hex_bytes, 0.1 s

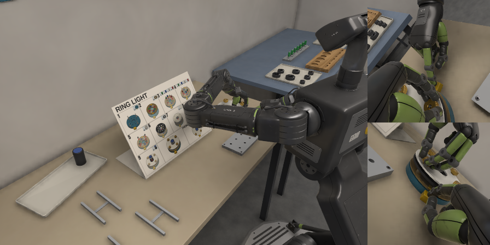R 367 772 1177, -30 95 12, -88 -32 36, 0, tips 33 78 94, 29 110 122, 5 40 64, -10 38 59, -22 38 55. L 252 710 1162, 0 100 0, -89 0 -46, 10, tips 21 -34 123, 25 -56 124, 10 -63 125, -10 -43 56, -22 -41 51. Base. Camera 1614, -1 55 83, 100 2 0

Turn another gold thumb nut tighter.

800800800800800800FFF80080080080B8107F58008008008008008008008008007FC7FC7FF7FF7F685FFEC7F37FD807800800800800800800800800800800800800800800800
